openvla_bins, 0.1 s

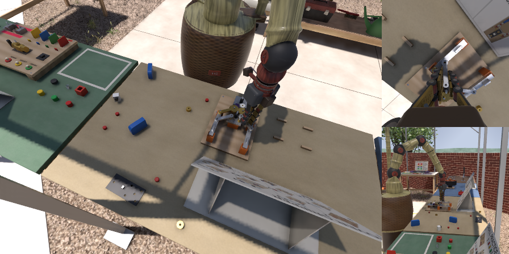R 210 -27 706, -4 55 83, -89 36 -28, 11. Base. Camera 1501, 4 -55 -83

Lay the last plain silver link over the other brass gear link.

128 129 129 128 128 128 0 128 128 128
